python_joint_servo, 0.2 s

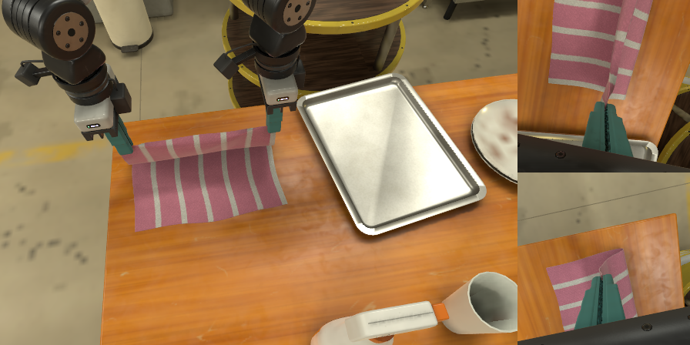R joints 20 38 -23 91 9 47 45, 540 -500 120, 0 0 -100, -100 -3 0, 2. L joints -27 52 21 87 -30 53 -27, 533 -224 119, 0 0 -100, -100 -3 0, 2. Camera 945 -308 654, -50 6 -86, 15 99 -1
right.servo_j([0.351, 0.666, -0.403, 1.592, 0.160, 0.828, 0.781])
right.gripper.move(0.002)
left.servo_j([-0.463, 0.902, 0.375, 1.525, -0.524, 0.929, -0.473])
left.gripper.move(0.002)

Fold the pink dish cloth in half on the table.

right.servo_j([0.351, 0.668, -0.402, 1.591, 0.162, 0.823, 0.781])
right.gripper.move(0.000)
left.servo_j([-0.463, 0.906, 0.375, 1.518, -0.523, 0.934, -0.476])
left.gripper.move(0.000)
